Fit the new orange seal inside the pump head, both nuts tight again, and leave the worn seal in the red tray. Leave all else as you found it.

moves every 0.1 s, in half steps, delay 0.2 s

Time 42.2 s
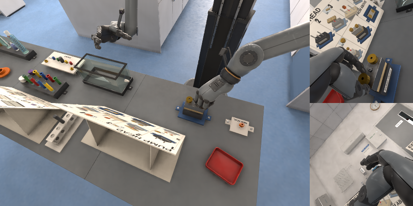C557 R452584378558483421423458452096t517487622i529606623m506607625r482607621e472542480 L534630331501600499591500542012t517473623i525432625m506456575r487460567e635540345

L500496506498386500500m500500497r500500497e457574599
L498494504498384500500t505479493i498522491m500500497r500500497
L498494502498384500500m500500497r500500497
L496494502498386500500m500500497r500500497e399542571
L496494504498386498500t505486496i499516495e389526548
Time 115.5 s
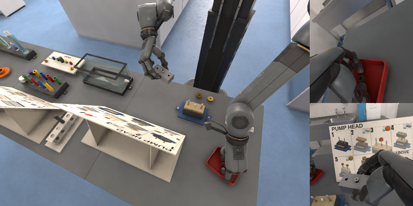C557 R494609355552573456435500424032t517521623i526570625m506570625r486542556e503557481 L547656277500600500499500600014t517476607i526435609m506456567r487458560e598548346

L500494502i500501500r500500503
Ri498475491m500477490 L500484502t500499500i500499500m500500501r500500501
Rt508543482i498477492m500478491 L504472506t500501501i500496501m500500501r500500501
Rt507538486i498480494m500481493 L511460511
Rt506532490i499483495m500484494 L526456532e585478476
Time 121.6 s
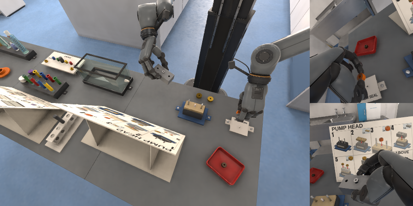C557 R494609355552573456435500424032t517520624i525569625m506569625r486542556e503557481 L565634321500600500524500597004t517467607i525438609m506456568r487458560e645533346

L422492529502536500500t501498499i500502499m500500499
Rt504526493i499487496m500487495 L418498532502536500500m500500501r500501501e453514481
L416498532500538502500i500503499e448512479
L420502530500536502500t501497499e449514483
Rt504527492i499486496 L424504529500534500500t501496499i500504498e447514486
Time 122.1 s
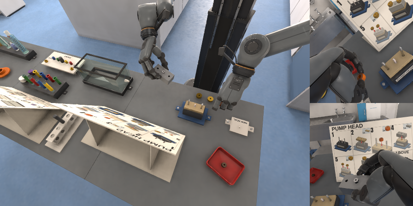C557 R494609355552573456435500424032t517520624i525569625m506569625r486542556e503557481 L546628328500600500556500583004t517467607i525438609m506456566r487458558e637534341

Rt505529492m500486495 L442512524500526500500m500500499r500499499
Rt505530491i499485496 L463524515500516502500t501495498i500505497m500499498r500499498
Rt504529492i499485496 L483530509500508502500i500505498
L496524504t501496498i500504498m500499498r500499498
Rt504528492i499486496 L502514500t501498499i500502499r500500499
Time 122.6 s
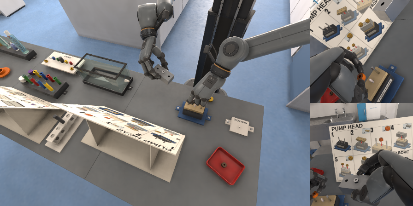C557 R494609355552573456435500424032t517520624i526569625m506569625r486542556e503557481 L528631334500600500576500565004t517467607i525439609m506456565r487458558e625538339

Rt504527492m500487495 L502504500500500500500m500501501r500501501
Lm500501503r500501502
Lt500498500r500501503
Lm500500502
L500502498
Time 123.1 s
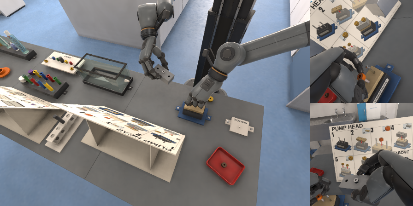C557 R494609355552573456435500424032t517520624i526569625m506569625r486542556e503557481 L527635335500600500577500564004t517467607i525438609m506456566r487458558e623540340

L502504498
L502508498
L502512498
L500514498
L500512500
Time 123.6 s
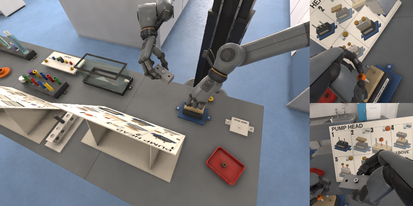C557 R494609355552573456435500424032t517520624i526569625m506569625r486542556e503557481 L528636334500600500577500564004t517467608i525438609m506456567r487459560e623541340

L500508502
L502506502
hold
hold
L500502500
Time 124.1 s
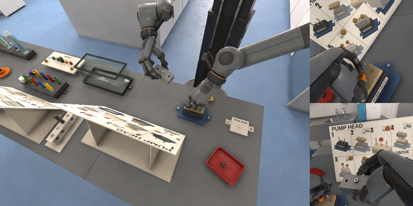C557 R494609355552573456435500424032t517520624i526569625m506569625r486542556e503557481 L527639334500600500577500564004t517467608i525438609m506456567r487459560e622542341

L500506500
L500512502
L500516502
L500516502
L502510500
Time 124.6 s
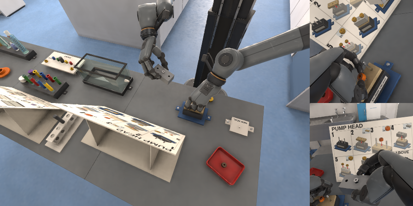C557 R494609355552573456435500424032t517520624i526569625m506569625r486542556e503557481 L527640334500600500577500564004t517467608i525438609m506456567r487459560e622543342

L502506502t501497498
Lt501496498i500503499
Li500504499m500500499r500500499
Lt501495499m500500498r500499498
Lt501496499i500503499
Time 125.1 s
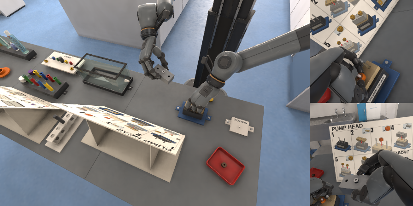C557 R494609355552573456435500424032t517520624i526569625m506569625r486542556e503557481 L527643334500600500577500564004t517467607i525438608m506456567r487458560e621544343

Lt500499500i500501500m500500501r500501500
Lt500501500i500499500r500501501
Lt500502500i500498500
Lt500502500i500498500
Lt500503500i500497500
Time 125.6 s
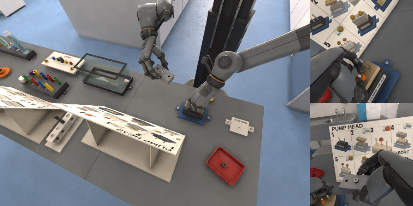C557 R494609355552573456435500424032t517520624i526569625m506569625r486542556e503557481 L527643334500600500577500564006t517468607i525438609m506456567r487458559e621544343

Lt500506501i501495500m500500501r500500502
Lt500507501i500494500m500501504r500501503
Lt500506501i500495501m500500505r500501503
Lt500505501i500497501m500500505r500501504
L500500502i500498501m500500504r500501505
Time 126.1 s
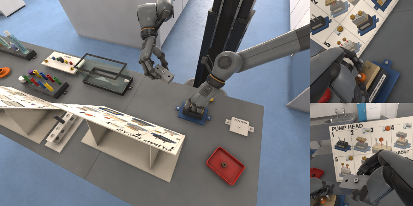C557 R494609355552573456435500424032t517520624i526569625m506569625r486542556e503557481 L528643334500600500577500564014t517474607i526432608m506456570r487459561e621544343

L500494502t501500500i500500501r500501505e497494492
L500484500t501496499i500503499m500501500r500500501
L500464498t501493498i500506498m500500497r500500497
L500444500t500494499i499506498m500500497r500500497
L502428500t499502501i500499501m500500502r500500501
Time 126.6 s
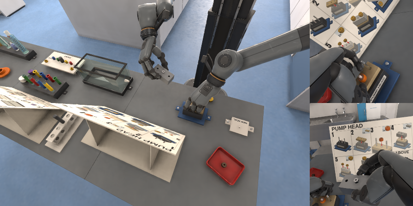C557 R494609355552573456435500424032t517520624i526569625m506569625r486542556e503557481 L528639334500600500577500564012t518473607i526434608m506457573r487460565e622542341

L506422500502498502500m500500503e524460470
L516436499508490503500
L528458496515482507500r500500501
L540476495519476511500i500499500
R504498500 L548484493521472513500
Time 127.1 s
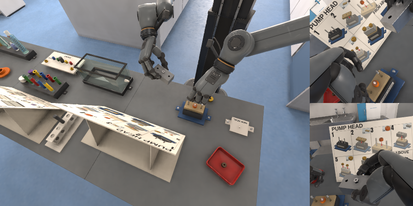C557 R494609355552573456435500424032t517520624i526569625m506569625r486542556e503557481 L530623334498600504573499568014t517475608i526433609m506456575r487460566e628534336

R519504489498496498500 L550488493523472512500
R538512475498492496500 L550490495523472512500
R561522460498486494500 L550492495523470512500
R579528447495482492500 L550492493523470512500
R584530442495482492500 L550492493523470512500e543472517
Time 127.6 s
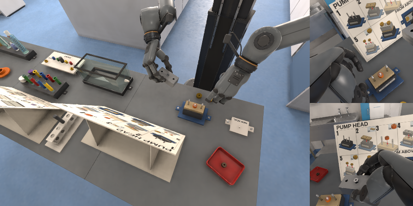C557 R500611351555572457438501422032t517520624i526569625m506569625r486542556e503558479 L542619333483596521554491584014t517475608i526432609m506456575r487460567e642529340

R582530444495482492500t505528492i499486496m499486495 L548492495523472512500e541472517
R575532451495482492500 L550492495521472513500e542474521
R561532460495484492500 L550490495521470515500e542474525
R540526473498488494500 L548490497523470514500
R521518487498492496500 L548492497523472512500
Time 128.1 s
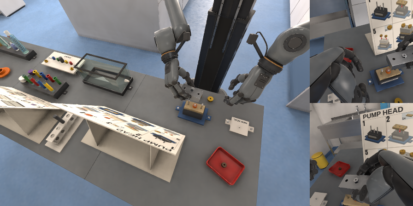C557 R523620337567566465453501412032t517520624i526569625m506569625r486542556e501561462 L554616331464587534532477592014t517475608i526432609m506456575r487460567e654522345

R508506495 L548492497523472512500
L550490497523470512500
R498496502 L550490499521470513500
L550492499521470513500
L548492497521472513500
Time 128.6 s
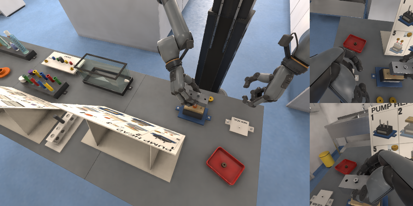C557 R527624334570564467457501410032t517520624i526569625m506569625r486542556e498560455 L568613330442572539508458590014t517475608i526432609m506456575r487460567e665514354

L544492497521474513500
L534494498517478509500
Rt503527493i499486496 L524496498511484507500
L512498501506492504500
hold
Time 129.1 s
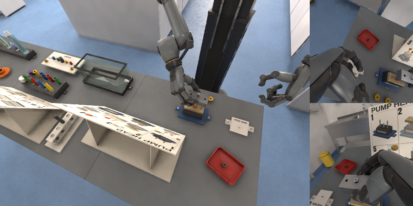C557 R527624334570564467457501410032t517520624i526569625m506569625r486542556e498560455 L577611329429560536494444583014t517475608i526432609m506456575r487460567e670510361

hold
L500500500
hold
Lt500502504i500496506
Lt500512512i501485514
Lt500522515i502472515
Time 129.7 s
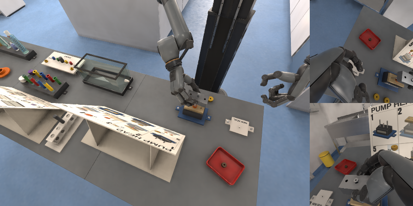C557 R527624334570564467457501410032t517520624i525569625m506569625r486542556e498560455 L578611329427559535493442581015t517475608i526432609m506456575r487460567e671509362

Lt500532509i502473508
Li502481500
Lt501514498
hold
Lt500503499
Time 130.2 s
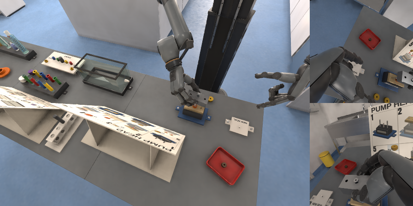C557 R527624334570564467457501410032t517520624i525569625m506569625r486542556e498560455 L578611329427559535493442581064t516507623i529398625m506456575r487460567e671509362

Lt500501500i500499500
Ri500487497m499487495
Ri500487497 Lt500501500
Rt505527493i500487497
Rt504526493m499487495
Rt504525494i500488497m499488496 Lt500499500
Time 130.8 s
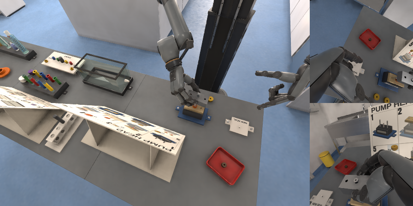C557 R527624334570564467457501410032t517520624i525569625m506569625r486542556e498560455 L578611329427559535493442581070t517513622i529396624m506456575r487460567e671509362

R500500502498500498500t504524494i500488497m499488496
R498502502498500496500i500488497m499488496
R498506502498500494500i500488497m499488496
R496508502498500494500i500488497m499488496
R498508502t503526493i500487496m499488495
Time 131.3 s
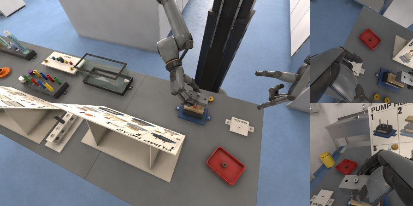C557 R527624334571563467457501410032t517520624i525569625m506569625r486542556e497560455 L578611329427559535493442581070t517512622i529396624m506456575r487460567e671509362

R498506502
R500506502
R500504502t504529492i499486496m499486495
Rt505532490i499485495m499485494
Rt505533490i499484496m500484494
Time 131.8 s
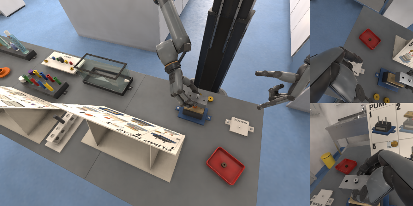C557 R527627334572560466457501410032t516520624i525569625m506569625r486542556e494559452 L578611329427559535493442581070t517513622i529396624m506456575r487460567e671509362

Ri499484496
hold
Rt505531490
Rt505527493i500487496m499487495
Rt505524494i500488497m499488496
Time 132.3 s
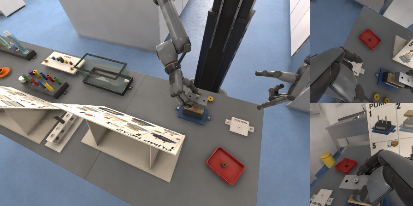C557 R527628334572561466457501410032t516520624i525569625m506569625r486542556e494559452 L578611329427559535493442581070t517513622i529396624m506456575r487460567e671509362

Rt505522495i500489497m499489496
Rt504521495i500490497m499489496
Rt504520496i500490498m499490497
Rt504523494i500489497m499489496
Rt505529492i499486496m499486495
Rt505530491i499485495m499485494
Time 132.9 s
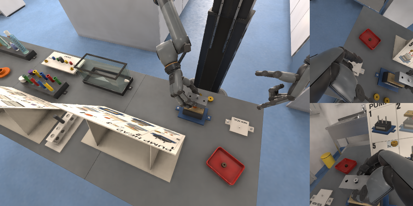C557 R527628334572560466457501410032t517520624i526569625m506569625r486542556e494559452 L578611329427559535493442581070t517513622i529396624m506456575r487460567e671509362

Rt505532490i499484495m499484494
hold
Rt505535489i499483495m500483493
Rt505533489i499483495
Rt505531490i499484495m499484494
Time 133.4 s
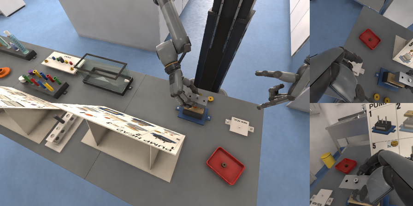C557 R527628334572561466457501410032t517521624i526569625m506569625r486542556e494559452 L578611329427559535493442581070t517513622i529396624m506456575r487460567e671509362

Rt505530491i499485496m499485494
Rt505528492i499486496m499486495
Rt505527493i500487497m499486495
Rt504526493m499487495
Rt504524494i500488497m499488496
R500500502498498496500t504522495i500488497m499488496
R498502502498498494500t504521495i500489497m499489496
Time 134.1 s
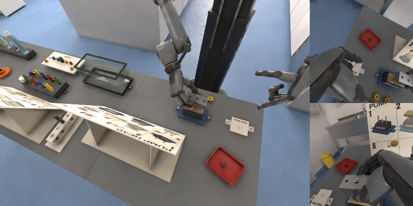C557 R527628334572561466457501410032t517521624i526569625m506569625r486542556e494559452 L578611329427559535493442581070t517513622i529396624m506456575r487460567e671509362

R496504500498498494500i500489497m499489496
R498502500t504524494i500488497m499488496
Rt504530491i499485496m499485495
R500498502t504533490i499484495m499484494
R502498500
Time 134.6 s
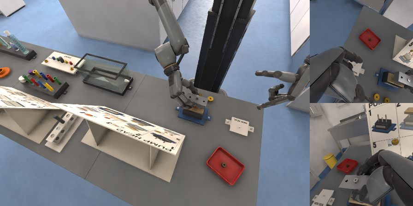C557 R527629334575557467459501409032t517520624i526569625m506569625r486542556e488557449 L578611329427559535493442581070t517513622i529396624m506456575r487460567e671509362

Rt504531490
R500498502t504531491i499485496m499485494
hold
R498498504t505529491i499486496
Rt505527492i500487496m499487495
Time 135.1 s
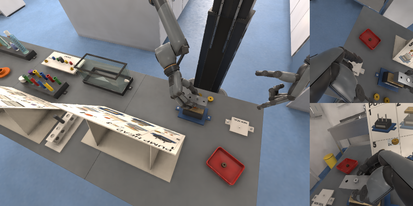C557 R527629334575557467459501409032t517520624i525569625m506569625r486542556e488557449 L578611329427559535493442581070t517513622i529396624m506456575r487460567e671509362

Rt504525494i500488497m499488496
R498498500t504523494i500488497m499488496
Ri500488497m499488496
R500498500t504522495i500489497m499489496
Rt504526494i500487497m499488496
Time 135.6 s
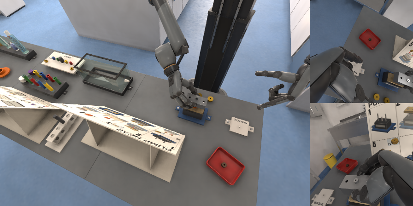C557 R527629334575557467459501409032t517520624i526569625m506569625r486542556e488557449 L578611329427559535493442581070t517513622i529396624m506456575r487460567e671509362

R500500500t504530491i499485496m499486494
R500502500t504531491i499485496m499485494
R500502502t504529492i499485496
Ri500486496m499486495
Ri500486496m499486495
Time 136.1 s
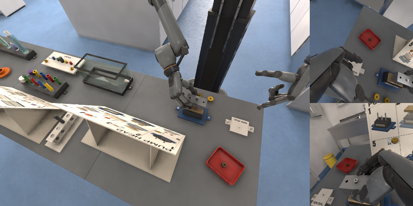C557 R527630334575557467459501409032t517520624i525569625m506569625r486542556e488557448 L578611329427559535493442581070t517513622i529396624m506456575r487460567e671509362

Rt504527493i500487497m499487496
Rt504526494i500488497m499488496
Rt504524494i500488497m499488496
Rt504522495i500489497m499489496
Ri500489497m499489496
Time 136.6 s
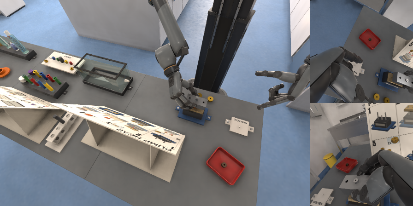C557 R527631334575557467459501409032t517520624i526569625m506569625r486542556e488557448 L578611329427559535493442581070t517513622i529396624m506456575r487460567e671509362

Ri500489497m499489496
Rt504524494i500488497m499488496
R500498500500500498500t504525494i500488497m499488496
R500502500500500496500i500488497m499488496
R500508502500500496500i500488497m499488496
R500514502498500496500t504524494i500488497m499488496
R500518500i500488497m499488496
R500516500
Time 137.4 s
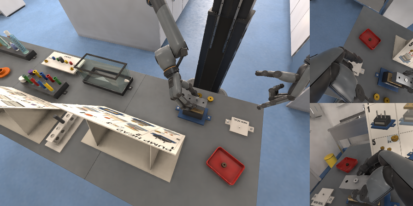C557 R527632334576556466459502409032t517520624i526569625m506569625r486542556e486556446 L578611329427559535493442581070t517513622i529396624m506456575r487460567e671509362

R500512500
R500508502
hold
R500500500
hold
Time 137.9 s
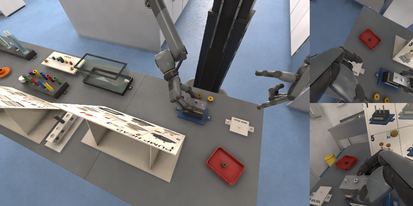C557 R527636334576555466459501409032t517520624i526569625m506569625r486542556e485554440 L578611329427559535493442581070t517513622i529396624m506456575r487460567e671509362

hold
hold
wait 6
Rt502515497i500493498m499492497 L489504509495502492500t500489502i500504501
R500496502t500503500i500499500m500499500 L477512518491504485500t500483502i499510501
R494490504t500499500i500501500m500501500 L464518527486506477500t500483501i499510500
